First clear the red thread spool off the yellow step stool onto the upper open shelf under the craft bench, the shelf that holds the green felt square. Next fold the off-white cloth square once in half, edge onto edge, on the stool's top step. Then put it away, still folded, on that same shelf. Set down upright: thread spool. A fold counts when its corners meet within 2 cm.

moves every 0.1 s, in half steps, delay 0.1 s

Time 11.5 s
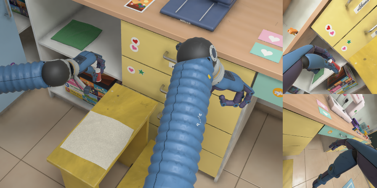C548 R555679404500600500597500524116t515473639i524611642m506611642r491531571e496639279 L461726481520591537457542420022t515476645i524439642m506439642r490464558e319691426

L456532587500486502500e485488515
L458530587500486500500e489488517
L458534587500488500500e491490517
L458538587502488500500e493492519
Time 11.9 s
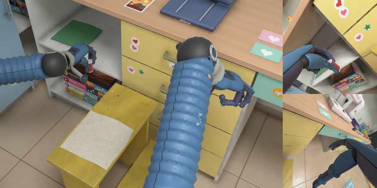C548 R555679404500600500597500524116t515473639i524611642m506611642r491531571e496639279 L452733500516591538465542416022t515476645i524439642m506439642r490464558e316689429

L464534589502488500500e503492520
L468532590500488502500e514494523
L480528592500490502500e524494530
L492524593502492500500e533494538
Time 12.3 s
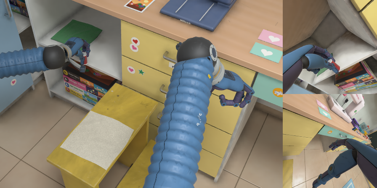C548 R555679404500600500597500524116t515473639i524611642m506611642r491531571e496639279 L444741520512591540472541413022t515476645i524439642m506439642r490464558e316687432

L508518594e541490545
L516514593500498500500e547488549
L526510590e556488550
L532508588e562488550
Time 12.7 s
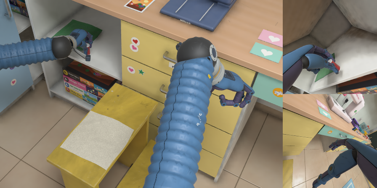C548 R555679404500600500597500524116t515473639i524611642m506611642r491531571e496639279 L446745540512591540475542413022t515476645i524439642m506439642r490464558e324686441

L534506588e566486550
L532506588e569484547
L532506586e571482545
L529506578e571482539
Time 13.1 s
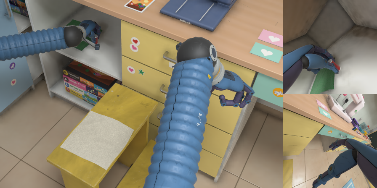C548 R555679404500600500597500524116t515473639i524611642m506611642r491531571e496639279 L453748560511591540475542413022t515476645i524439642m506439642r490464558e337683451

L524508562e562484532
L519510547
L512516527
L505518512
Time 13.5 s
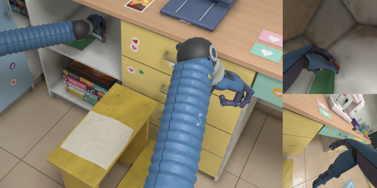C548 R555679404500600500597500524116t515473639i524611642m506611642r491531571e496639278 L458750572512591540475542413022t515476645i524439642m506439642r490464558e349679458

L502512502
hold
hold
hold
hold
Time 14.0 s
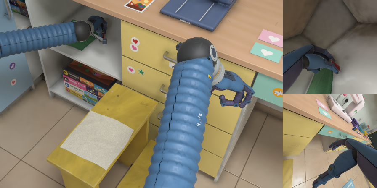C548 R555679404500600500597500524116t515473639i524611642m506611642r491531571e496639278 L458753573512591540475542413022t515476645i524439642m506439642r490464558e352680458

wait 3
L500498500
L500500500
L500502498
L500504498
L500504498
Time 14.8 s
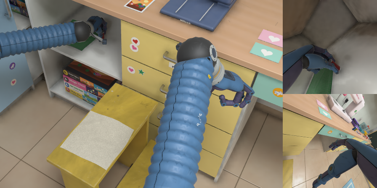C548 R555679404500600500597500524116t515473639i524611642m506611642r491531571e496639278 L458754573512591540475542413022t515476645i524439642m506439642r490464558e352680457

L502502500
L502502500
L502504498
L500504498
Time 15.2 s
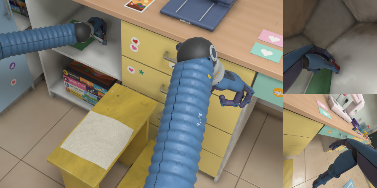C548 R555679404500600500597500524116t515473639i524611642m506611642r491531571e496639278 L458755573512591540475542413022t515476645i524439642m506439642r490464558e353680457

L500504498
L500496498
hold
hold
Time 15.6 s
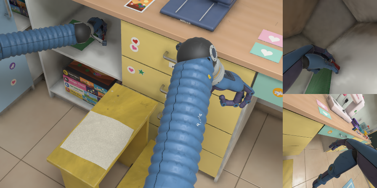C548 R555679404500600500597500524116t515473639i524611642m506611642r491531571e496639278 L458755573512591540475542413022t515475645i524439642m506439642r490464558e353680457

L502498500
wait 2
Rt500502501i500498500m500498500 Lt500495500i499504499m500503500
Rt500505502i500494500m500494500 Lt500499500i500501500m500501500
Rt500508502i500491500m500491500 Lt500501500i500499500m500499500
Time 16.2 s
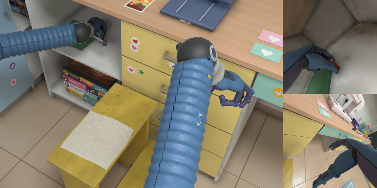C548 R555679404500600500597500524116t515473639i524610642m506611642r491531571e496639278 L458755573512591540475542413022t515476645i524438642m506439642r490464558e353680457

Rt500510502i500490500m500490500
Rt500510502i500490500m500490500 Lt500501500i500499499m500499499
Rt500508502i500490500m500489500 Lt500501500m500499499
Rt500510500i500490500m500489500 Lt500504500i500496500m500496500
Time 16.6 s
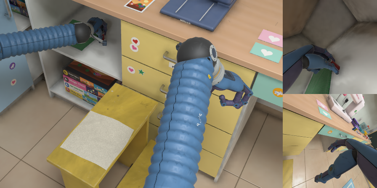C548 R555679404500600500597500524096t515486642i524596642m506597642r491531571e496639278 L458755573512591540475542413025t515477645i524437642m506437642r490464558e353680457

Ri500489500m500489500 Lt500510500i500493500m500492500r500502504
Rt500505499i500489500m500490500 Lt500511499i500493500m500492500r501504508
Rt500505500i500489500m500489500 Lt500507499m500496500r501504508
Rt500507499i500490500m500489500 Lr500501507
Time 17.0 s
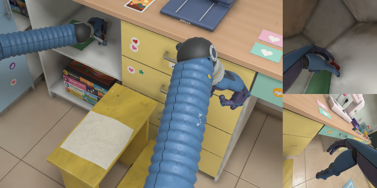C548 R555679404500600500597500524076t515491645i524582642m506583642r491531571e496639278 L458755573512591540475542413042t515487644i524429642m506429641r491467564e353680457

Rt500509500i500490500m500489500 Li499500500r500500505
Rt500507501i500489500m500490500 Lr500500503
Rt500508501i500489500m500490500 Lt500502500
Rt500510501i500495500m500495500
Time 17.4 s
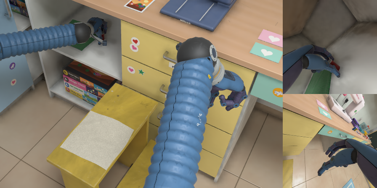C548 R555679404500600500597500524054t515501643i524570642m506570642r491531571e496639278 L458755573512591540475542413043t515487644i524429642m506429642r491468570e353680457

Rt500511501i500496500m500495500 Lr500500501
Rt500511501
Rt500507500i500499500m501500500
Rt500503500i499497499m500497499r500500499
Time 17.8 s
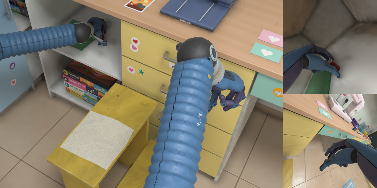C548 R555679404500600500597500524032t515516645i524563642m506562642r491531571e496639278 L458755573512591540475542413045t515489644i523429642m506429642r491468571e353680457

Rt500499500i500499500m500499500
Rt500502500
Rt500504500i500499500m500499500
Rt500499500i500501500m500501500r500500501
Rt500501500i500501500
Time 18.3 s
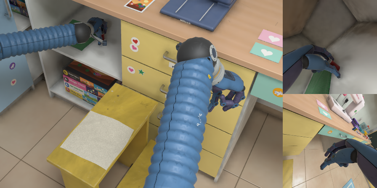C548 R555679404500600500597500524029t515518645i524562642m506562642r491531571e496639278 L458755573512591540475542413045t515489644i523429642m506429642r491468571e353680457

Rt500502500i500501500m500501500
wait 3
L504492498
L512478493
L519466485
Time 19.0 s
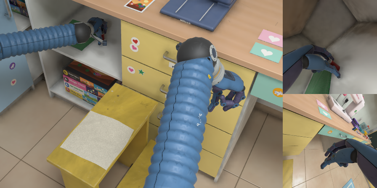C548 R555679404500600500597500524026t515521645i524562642m506562642r491531571e496639278 L458755573512591540475542413045t515489644i523429642m506429642r491468571e353680457

L520460475
L513464461
L496472440
L483482421e448516469
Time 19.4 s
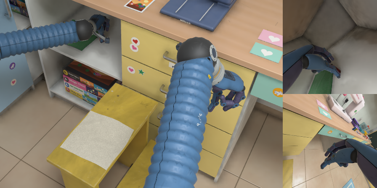C548 R555679404500600500597500524026t515521645i524562642m506562642r491531571e496639278 L461748568512591540475542413045t515489644i523429642m506429642r491468571e351681456

L472488408e437518462
R498500498 L467490402e435520454
R490506497500496500500 L465492400e436520450
R480512495500490500500 L467490400e440516450
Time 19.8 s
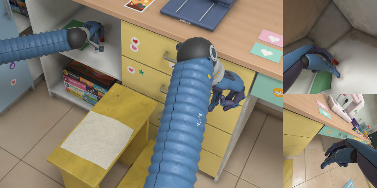C548 R555679404500600500597500524026t515521645i524562642m506562642r491531571e496639278 L456745549512591540475542413045t515489644i523429642m506429642r491468571e337685447

R467520492500486502500 L469490398e442514448
R457526491498482502500 L471490398e446514448
R447534490498478502500 L477488397e452512449
R443536486498474502500 L485482397498502502500e457508455
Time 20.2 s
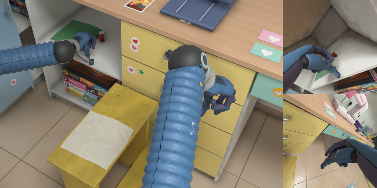C548 R548683403500600499594500533026t515521645i524562642m506562642r491531571e495642274 L448743528512591541475542413045t515489644i523429642m506429642r491468571e324688436

R439536486500472502500 L493476398492510505500e456496475
R437538486500474502500 L499474398488516507500e457488493
R437536486500474502500 L507468401487518509500e464486504
R437538486498474502500 L513466403487520509500e473486510
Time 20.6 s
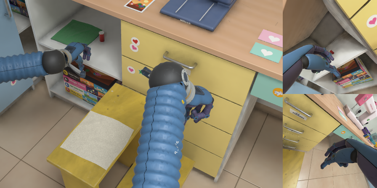C548 R535691400500600498586501551026t515521645i524562642m506562642r491531571e493647266 L446738506512593536468538413045t515489644i523429642m506429642r491468571e314689429

R437540486498474502500 L519464402484520507500e481488513
R437536486498472504500 L519464402484520507500e487488513
R437538484498472504500 L520464404486518507500e491490513
R439536486500474502500 L519464402486518507500e495492514
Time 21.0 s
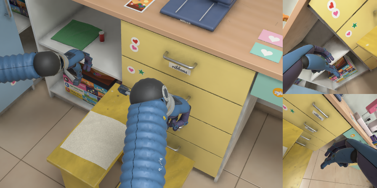C548 R521699398499600497574503567026t515521645i524562642m506562642r491531571e491650259 L448732484511596525454527415045t515489644i523429642m506429642r491468571e310687430

R437538486500474502500 L517466403485520509500
R439536486498474502500 L513470401485520509500
R437536486498474504500 L509474399484518507500
R437538486498474504500e493508490 L503480396486516507500e496498496
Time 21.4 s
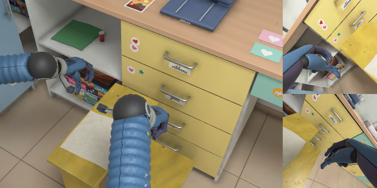C548 R507707395499600496560504580026t515521645i524562642m506562642r491531571e488654253 L451725463508599514442516420045t515489644i523429642m506429642r491468571e310686431

R437536486500474502500e495506490 L497488396489512509500e495502490
R439534486500474502500 L491494396489510509500e495508478
R439536486498474502500 L485500397491508509500e490510469
R441534488498474502500 L481502399491506509500e488508465
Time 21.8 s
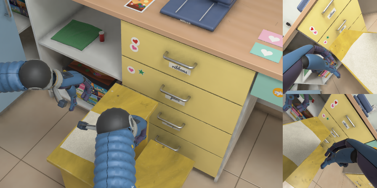C548 R493715392499600495543505590026t515521645i524562642m506562642r491531571e486655249 L450722440504600505434506425045t515489644i523429642m506429642r491468571e311688428

R447530490500478502500 L479506401491506509500e485508463
R457526489500482504500 L480508407493506509500e486506465
R465522490498484502500 L482506419492506507500e486504471
R472516494498488502500 L486504435492504505500e486502477
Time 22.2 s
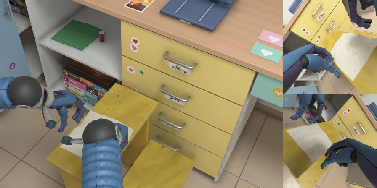C548 R481722390499600494527506596026t515521645i524562642m506562642r491531571e485656247 L445724419498600499431498428045t515489644i523429642m506429642r491468571e309690419

R478512496500492502500 L489504453494502504500
R488506497500494502500 L494502468
R496502496 L499500486498502502500
hold
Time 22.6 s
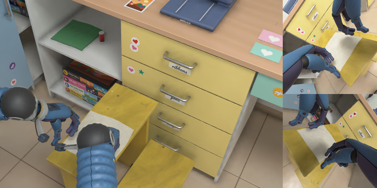C548 R476725389499600493520507598026t515521645i524562642m506562642r491531571e485657247 L442725408496600496429494430045t515489644i523429642m506429642r491468571e308691414

L502498500
hold
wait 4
R504498500
L502500498
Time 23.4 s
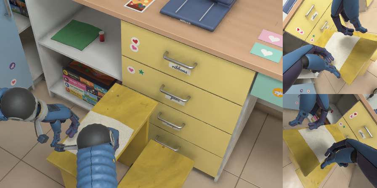C548 R476725389498600493520507598026t515521645i524562642m506562642r491531571e485657247 L442725408495600495429493430045t515489644i523429642m506429642r491468571e308691414

hold
hold
R500512500 L502510500
R500524500 L502522500t500496500i500504500m500503500
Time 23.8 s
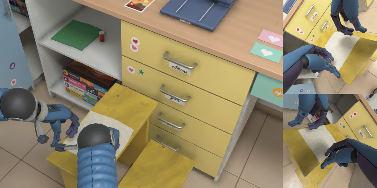C548 R476725389498600493520507598026t515521645i524562642m506562642r491531571e485657247 L442725408495600495429493430045t515489644i523429642m506429642r491468571e308691414

R498532500502498500500 L500530500500498500500t500495500m500504500
R500532502 L500532500t500495500i500504500m500504500
R500528502 L500528498t500495500i500504500m500504500
R500522500 L500520498t500495500i500504500m500504500
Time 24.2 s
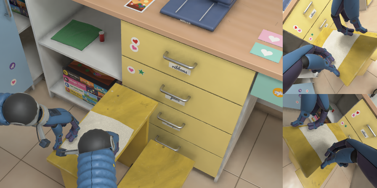C548 R476731389499600493519507598026t515521645i524562642m506562642r491531571e483659248 L442731408495600495429493430036t515484644i523433642m506433642r491468571e307691413

R500512500 L500510498i500504500m500504500
Lt500495501i500502500m500501500r500500499
Lt499500500r500501500
Lm500501500
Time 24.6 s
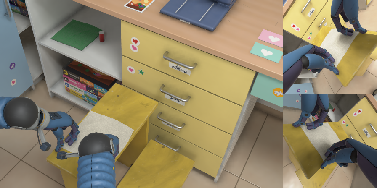C548 R476734389499600494519507598026t515521645i524562642m506562642r491531571e482660248 L441734408495600495429493430025t515477645i523438642m506437642r491468570e306691412

Lt500502499
R500502498 L502500500
R500504498 L502502500
R502506498 L502504498t500501500
R502504500 L500504498
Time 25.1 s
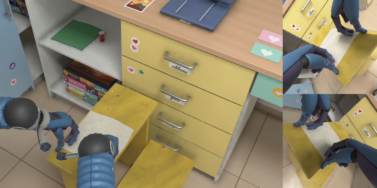C548 R476735389499600494519507598026t515521645i524562642m506562642r491531571e481661248 L441734408495600495429493430025t515478644i523438642m506438642r491469571e306691412

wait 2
L502500500
hold
Ri500501501 Li501500501
R502504498 L502502498
hold
Ri501502501
L500504498
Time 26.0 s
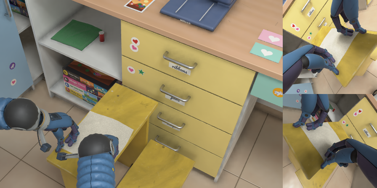C548 R476735390499600494519506598026t515521645i524561642m506562642r491531571e481661248 L441735408496600495429493430025t515479644i524439642m506438642r491469571e306691412

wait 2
Rt499503500i500498501m500497501 Lt500496500i500503500m500502500
Rt499504499i500496500m500496500 Lt500495500i500505500m500504501
Rt500504499i500495500m500495500 L500502498t500495500
Rt500505500i500495500m500495500 Lt500495500i500504501m500504501
Rt500505500i500496501m500496501 Lt500495499i500505500m500505500
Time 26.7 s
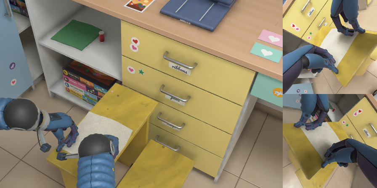C548 R476735390499600494519506598017t515526644i524557642m506558642r491531571e481661248 L441735408496600495429493430017t515475644i524443642m506442642r491469571e306691412

Rt500505499i500496500m500495500 Li500505500m500505500
Ri500496500m500495500 L502504500t500495500i499506500m500505500
Rt500505499i500495500m500495500 Lt500495499i499505500m500505500
Rt500505499m500495500 Lt500495499i499505500m500505500
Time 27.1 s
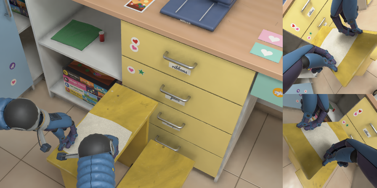C548 R476735390499600494519506598004t515532644i524552642m506551642r491531571e481661248 L441735408496600495429493430005t515468644i524449642m506448642r491469571e306691412

Rt500505499i499495500m500495500 Lt500496499i500506500m500505500
Rt500505499i499495500m500495500 L498504498t500495499m500505500
R504506498t500505499i499495500m500494499 Lt499495499i500506499m500506499
Rt500501500i500499500m500498499 Lt499500500i499504499m500506499
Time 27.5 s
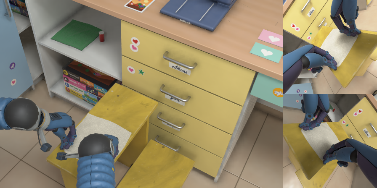C548 R476735390499600494519506598000t515537643i524548643m506547643r491531571e481661248 L442735408496600495429493430000t515463643i525454643m506453643r491469571e306691412

R502506496t500508499i499496498m500496497r500500498 L500504498t500493499i498505498m500504497r500499499
Rt500515498i498494497m499493496r500500496 Lt500486499i497507497m499506496r500500496
R504504496t501519497i497492496m499491495 Lt501480497i497509496m499508495r500500496
Rr500500496 Li497508496r500500496
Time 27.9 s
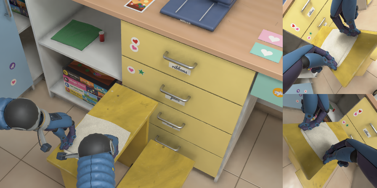C548 R475735390499600494519506598000t515537643i524547642m506546643r491531569e481661248 L442735408496600495429493430000t515463643i524455643m506454643r491469569e306691412

Rr500501496 Lr500499496
hold
Rr500501497 Lr500499496
Rr500501497 Lr500499497
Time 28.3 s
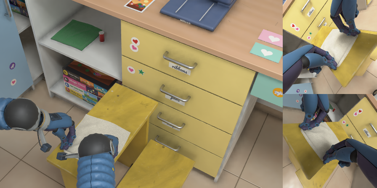C548 R476735390499600494519506598000t515537643i524547642m506546642r491532564e481661248 L441735408496600495429493430000t515462643i524456642m506454642r491468564e306691411

R506496502r500501497 L502496504502498500500r500499497
R509482509502500498500r500501497 L505482512504498500500r500499497
R513470517506500498500r500501497 L509470517506500498500r500499498
R516464523508500499500i498493497r500501498 L514464523508500495500r500498498
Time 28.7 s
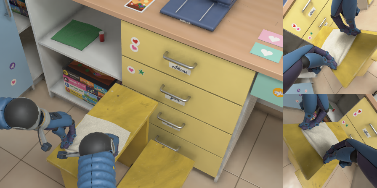C548 R476734391499600494519506598000t515539643i523545641m506546643r491534560e482661249 L442734409496600496430494429000t515461643i524456642m506454643r491467560e306692411

R518464529510500499500r499502499 L516464529508500493500i497508496
R523466537512500497500t501517498 L521464537509500491500
R527472544516500497500 L523470543511500489500
R529482548518500497500 L525480546513500489500e498488532
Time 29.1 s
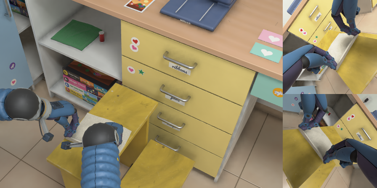C548 R480726397501600501519499598000t515539643i523546642m506546643r491536558e483659251 L445726415501600502430502429000t514461643i524456642m506454643r491465558e308691415

R527492548518500497500 L525492548513500489500e496488532
R527502546516500497500 L525502546513500489500
R527514544516500497500 L523512545511500489500
R525520542516500497500 L521518541511500489500m500509495
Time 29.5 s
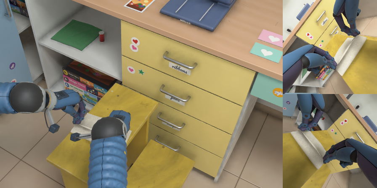C548 R486724408503599513519487597000t515540643i523546642m506547643r490536558e482661256 L451724426509599511431514429000t514460643i524455642m506454643r491465558e309690420

R521522537512500497500 L519524537509500491500
R518524531510500497500 L516524531508500493500i497509496
R516524525 L514524525504500496500t502484498i497510496m499508496r500499500
R513524519504500500500 L511524519
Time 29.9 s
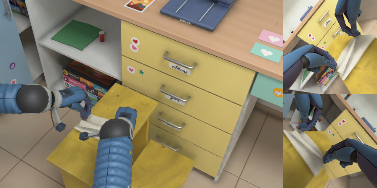C548 R490729417504598522518478596000t515540643i523546642m506546643r490536558e480664261 L455729435515597517432523431000t515460643i524455643m507456642r491465558e309689421

R509518513e500500524 L509516511e499496512
L506508504t500502500i500500499m500499500r500502504e497496510
Lt500501500r500504507e494496506
R502498498 Lt500497499i499502498m500501499r500503508
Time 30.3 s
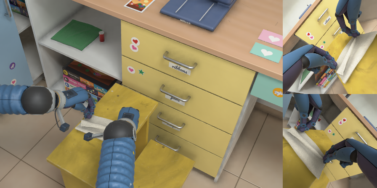C548 R492733420505597523518476595000t515540643i523546642m506546643r490536558e480664265 L457733438516597517432524431000t515460643i524455643m506456642r491464559e310689422

Lr500501503
Lt500499500i499502499m500501499r500500501
L500498500t500501500r500500501
Lm500501500r500501503
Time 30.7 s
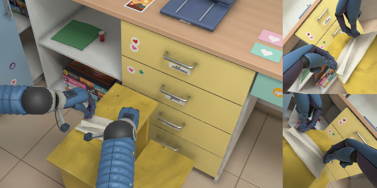C548 R492733420505597523518476595000t515540643i523546642m506546643r490536558e479664265 L457733438516597517432524431000t515461643i525454643m506455642r491467565e310689422

Lt500499499
hold
Lt500500499i500502500m499500500
Lt500502500i500501500r500500501
hold
Lr500500502
